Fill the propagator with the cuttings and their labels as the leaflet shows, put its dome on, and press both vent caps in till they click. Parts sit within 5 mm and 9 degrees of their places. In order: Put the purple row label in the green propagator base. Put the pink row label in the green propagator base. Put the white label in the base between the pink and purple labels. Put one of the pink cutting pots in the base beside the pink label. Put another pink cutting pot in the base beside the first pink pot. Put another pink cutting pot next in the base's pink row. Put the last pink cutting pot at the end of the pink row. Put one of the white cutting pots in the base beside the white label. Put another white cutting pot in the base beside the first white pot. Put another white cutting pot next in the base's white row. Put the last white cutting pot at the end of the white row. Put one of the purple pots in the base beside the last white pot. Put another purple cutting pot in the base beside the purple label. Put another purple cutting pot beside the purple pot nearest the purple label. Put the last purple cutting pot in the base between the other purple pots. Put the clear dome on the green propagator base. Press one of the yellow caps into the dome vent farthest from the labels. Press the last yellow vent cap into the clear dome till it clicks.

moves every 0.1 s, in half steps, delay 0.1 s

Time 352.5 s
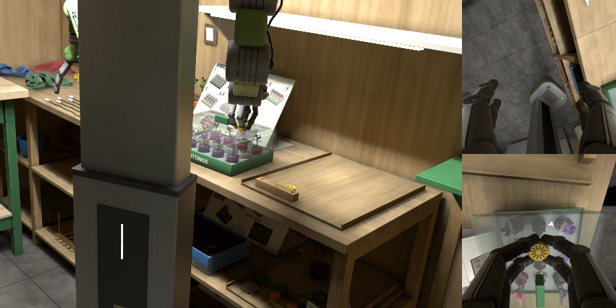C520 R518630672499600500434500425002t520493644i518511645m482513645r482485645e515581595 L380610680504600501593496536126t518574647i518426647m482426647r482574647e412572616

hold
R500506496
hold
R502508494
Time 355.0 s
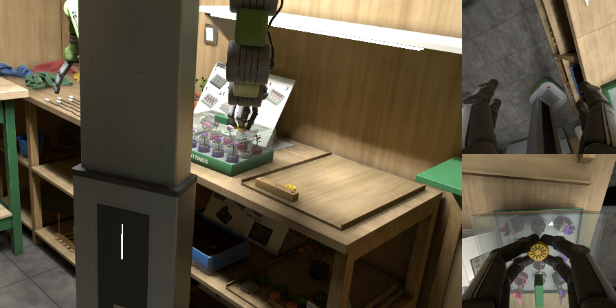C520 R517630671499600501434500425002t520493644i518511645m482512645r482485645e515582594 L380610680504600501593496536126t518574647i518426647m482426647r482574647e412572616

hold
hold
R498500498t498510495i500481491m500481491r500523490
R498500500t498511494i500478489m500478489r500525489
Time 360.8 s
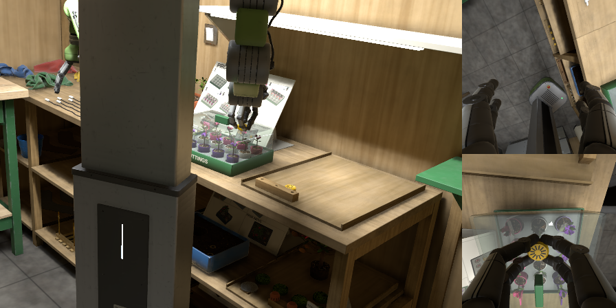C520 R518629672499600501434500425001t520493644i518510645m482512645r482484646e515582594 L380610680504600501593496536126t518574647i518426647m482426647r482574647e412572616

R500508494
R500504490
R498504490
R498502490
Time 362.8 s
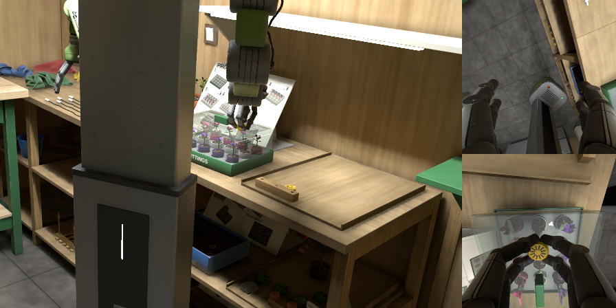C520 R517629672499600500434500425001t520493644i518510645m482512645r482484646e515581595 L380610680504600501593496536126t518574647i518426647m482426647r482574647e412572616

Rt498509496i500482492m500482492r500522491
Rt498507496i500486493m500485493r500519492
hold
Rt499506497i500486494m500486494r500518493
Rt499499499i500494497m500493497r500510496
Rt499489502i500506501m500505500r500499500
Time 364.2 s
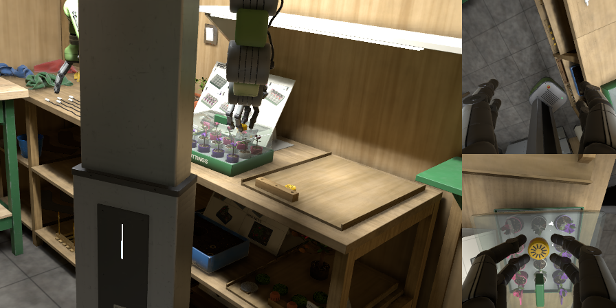C520 R517629672499600500434500425036t518473647i518526646m482526646r482477646e515581596 L380610680504600501593496536126t518574647i518426647m482426647r482574647e412572616

Rt500501501i500501501m500501501r500497501
Rt500494502r500490503
Rt500492502i500511503m500511503r500488502
Rt500494501i500505501m500505501r500493501 L500494496
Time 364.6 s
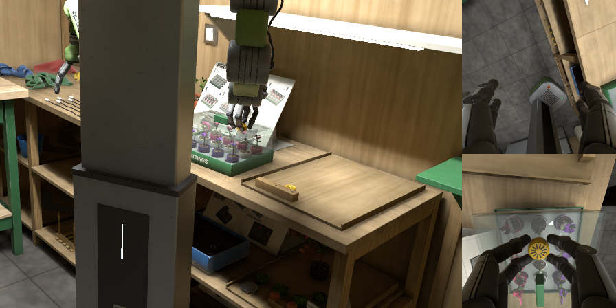C520 R517629672499600500434500425028t518478646i518522646m482521646r482479646e515581596 L380610680504600501593496536126t518574647i518426647m482426647r482574647e412572616

R502498498t500498501i500504501m500504501r500495501 L502494498
Rt500501500
R502494498i500501500m500501500
R500490498i500499500r500501500
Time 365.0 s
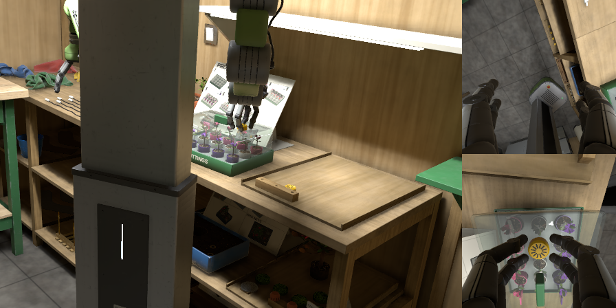C520 R517629672499600500434500425035t518475647i518526647m482525647r482473647e515581596 L381609680504600501593496536126t518574647i518426647m482426647r482574647e412572616

R500484498m500499500r500502500
R500480498m500499500r500503500 L500498496
R502480498
R502482498
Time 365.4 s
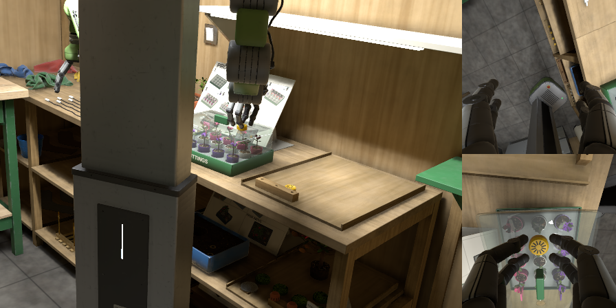C520 R517626672499600500434500425033t518476647i518525647m482525647r482475647e515580596 L380609680504600501593496536126t518574647i518426647m482426647r482574647e412572616

R502488498
R502490498
R502494498
hold
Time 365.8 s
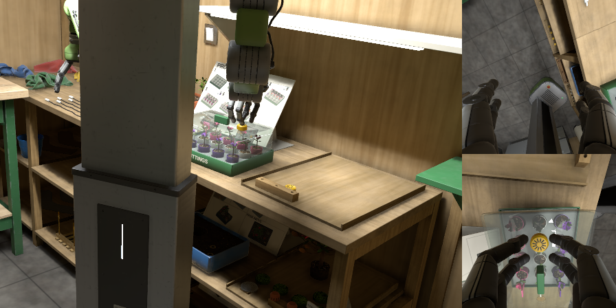C520 R517623672499600500434500425033t518476647i518525647m482524647r482476647e515579596 L380609680504600501593496536126t518574647i518426647m482426647r482574647e412572616

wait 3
R500502496
hold
R500502498
hold
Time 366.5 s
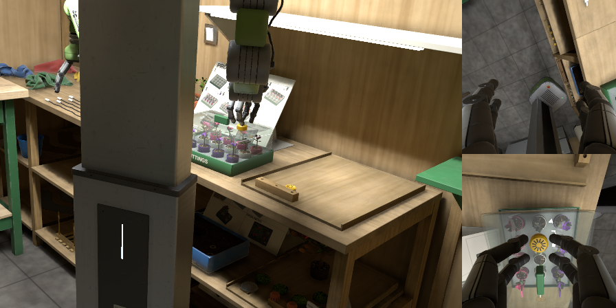C520 R517624672499600500434500425033t518476647i518525647m482524647r482476647e515579596 L380609680504600501593496536126t518574647i518426647m482426647r482574647e412572616

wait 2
R500498498t500501499i500498499m500498499r500503499
R498498500t500508497i500488496m500488496r500512496
R494498502t500502500i500497500m500497500r500503500
R492500502t500503501i500497501m500497501r500503501
R492498504t500501502i500499502m500499502r500502502
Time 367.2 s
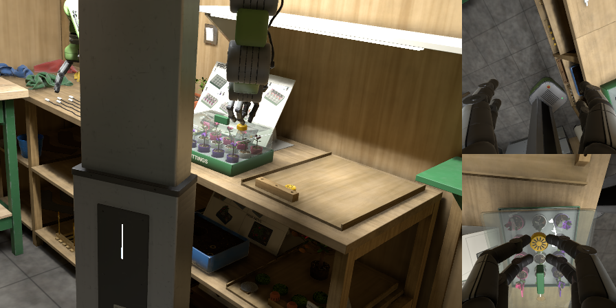C520 R516624673499600500434500425021t518481645i518518645m482518645r482483645e514579597 L380609680504600501593496536126t518574647i518426647m482426647r482574647e412572616

R492498506t500504500i500496500m500496500r500504500
R492498506t500505500i500495500m500495500r500506500
R494498504t500505500i500495500m500495500r500506500
R496498502t500505500i500495500m500495500r500505500
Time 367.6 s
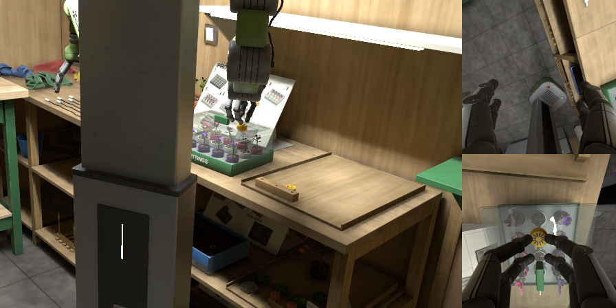C520 R515624674499600500434500425016t518483646i518516646m482516646r482485647e514579598 L380609680504600501593496536126t518574647i518426647m482426647r482574647e412572616

R498500500t500505500i500495500m500495500r500506500
R498500500t500505500i500495500m500495500r500506500
Rt500505500i500495500m500495500r500506500
Rt500505500i500495500m500495500
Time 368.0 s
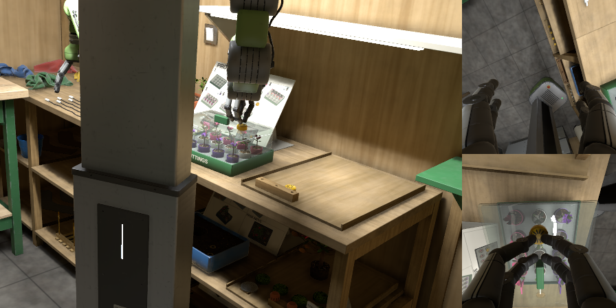C520 R514624675499600500434500425004t518490647i518510647m482510647r482492647e514578599 L380609680504600501593496536126t518574647i518426647m482426647r482574647e412572616

Rt500503499i500496498m500496498r500505498
Rt500512494i500482491m500481491r500519490
R502504496t500523486i500467478m500466478r500534477
R502510496t500531478i500457465m500456464r500544463
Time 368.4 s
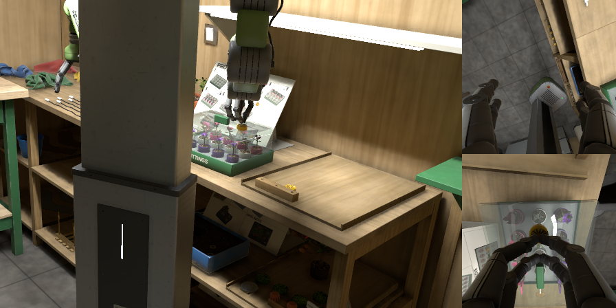C520 R514624675499600500434500425000t518495646i518505646m482506646r482496647e514578599 L380609680504600501593496536126t518574647i518426647m482426647r482574647e412572616

R502514496i500458466m500457465
R500512498t500530479
R500514498
R500518498
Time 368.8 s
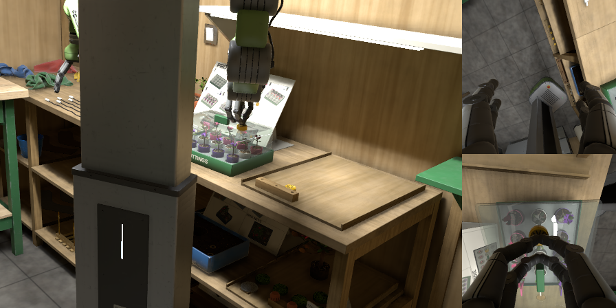C520 R514626675500600501434500425000t518496645i518505645m482505646r482496646e514579599 L380609679504600501593496536126t518574647i518426647m482426647r482574647e412572616

R502520498
hold
R502520498
R502522498
hold
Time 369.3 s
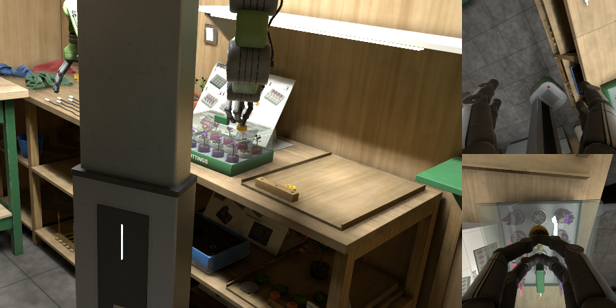C520 R514626675500600501434501425000t518496645i518505645m482505646r482496646e514579599 L380609679504600501593496536126t518574647i518426647m482426647r482574647e412572616

hold
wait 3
R502508500 L502494502
R502512498
R502504498
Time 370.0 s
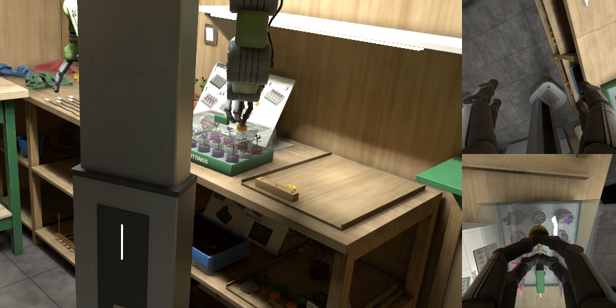C520 R514626675500600500434500425000t518496645i518505645m482505646r482496646e514579600 L380608679504600501593496536126t518574647i518426647m482426647r482574647e412571616

R504496494t500528480i500459467m500458466r500542464
R506486492t500519488i500470479m500469478r500531477
R508478488t500507496i500487493m500486492r500513492
R510478486t500491501i500509501m500508500r500491500
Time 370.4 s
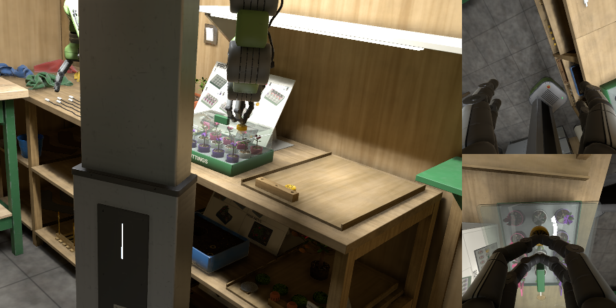C520 R514624675499600500434500425000t518495645i518504645m482505646r482496646e514579599 L380609680504600501593496536126t518574647i518426647m482426647r482574647e412571616

R512482486t500495501i500506501m500505501r500494500
R510486490t500491502i500510502m500509502r500490501
R508492492t500489501i500513501m500512501r500487501
Rt500485500i500516500m500516500r500484500
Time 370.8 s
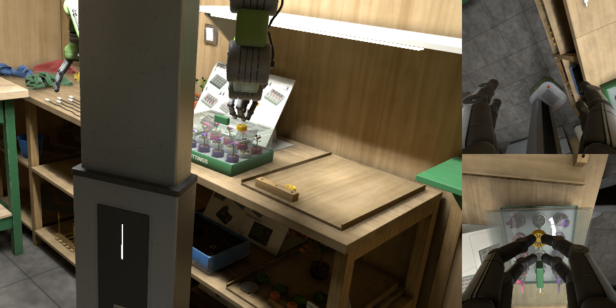C520 R516621673499600501434500425010t518486647i518513646m482513647r482487646e514578597 L380608679504600501593496536126t518574647i518426647m482426647r482574647e412571616

Rt500483500i500518500m500518500r500482500
Rt500487500i500514500m500514500r500486500
R500498496m500509500
hold
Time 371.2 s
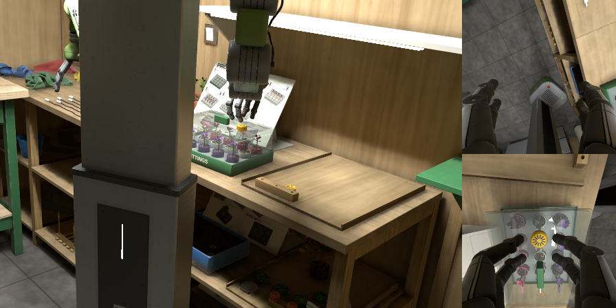C520 R517621673499600500434500425048t518467647i518532647m482531647r482468647e515577597 L380609680504600501593496536126t518574647i518426647m482426647r482574647e412571616

R502504496
R504504494
R508504488
R512502480500502500500
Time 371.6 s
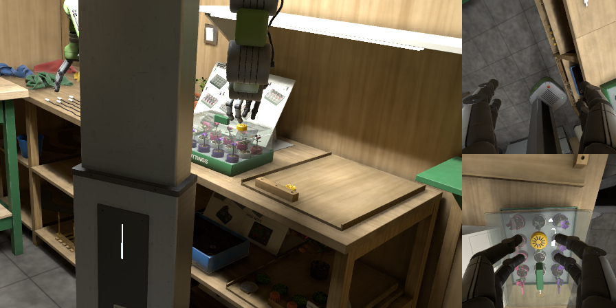C520 R517621672499600500434500425052t518466647i518534646m482534647r482466647e515578597 L380608680504600501593496536126t518574647i518426647m482426647r482574647e412571616

R514502474500506500500
R518500468500516500500
R524500462500526500500
R526500460500534500500
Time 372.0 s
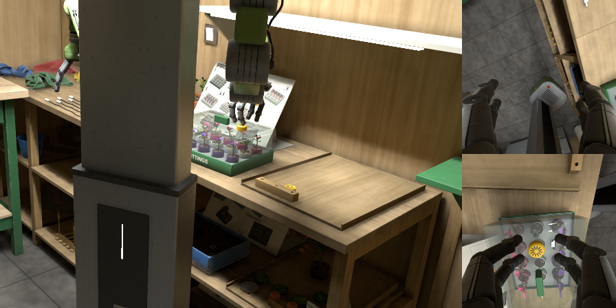C520 R520622667499600500429500430052t518466647i518534646m482534647r482466647e515579592 L380609680504600501593496536126t518574647i518426647m482426647r482574647e412571616

R526500460500536500500
R526502460498534500500
R526502460498534500500
R526504460498534500500
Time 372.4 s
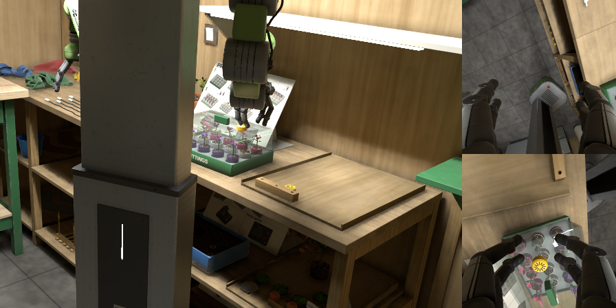C520 R526622659499600500414499449052t518466647i518534646m482534647r482466647e516581586 L380608680504600501593496536126t518574647i518426647m482426647r482574647e412571616

R526506462500534500500
R524508462500534500500
R524510462500534498500
R524512460498536498500
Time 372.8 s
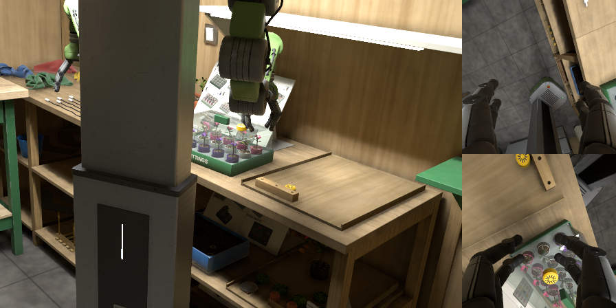C520 R531623652499600501404500472052t518466647i518534646m482534647r482466647e516583579 L380608680504600501593496536126t518574647i518426647m482426647r482574647e412571616

R524512460498534500500
R526512462498534500500
R526514462500534500500
R526516462500534500500
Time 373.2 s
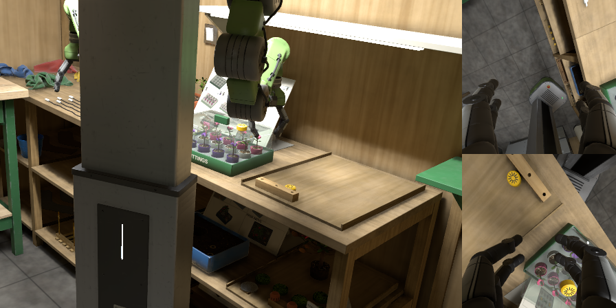C520 R537626645500600500400500497052t518466647i518534646m482534647r482466647e515585574 L380608680504600501593496536126t518574647i518426647m482426647r482574647e412571616

R526518462500534500500
R524518464500534500500
R524518466500536498500t500499500i500501500r500499500
R524518464498536498500
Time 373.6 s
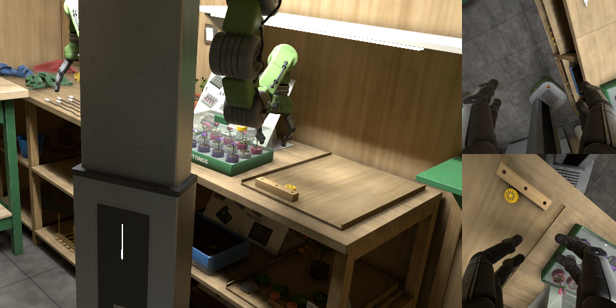C520 R543630638500600501402499521052t518466647i518534646m482534647r482466647e514588568 L380608680504600501593496536126t518574647i518426647m482426647r482574647e412571616

R524518462498534500500e492518482
R524518462500534500500
R522518462500534500500
R522518462500534500500
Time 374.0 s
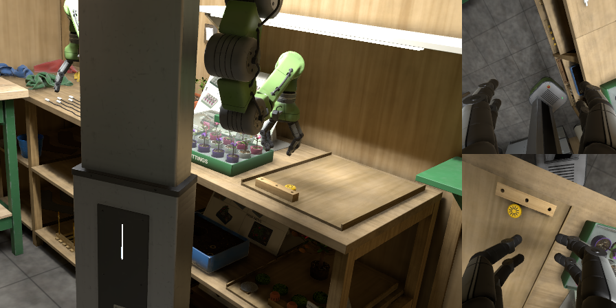C520 R548633631500600501411500545053t518465647i518534646m482534647r482466647e512591565 L380608680504600501593496536126t518574647i518426647m482426647r482574647e412572616

R522520462500534500500
R522518462500534498500
R524518462498534498500
R524520464498528500500
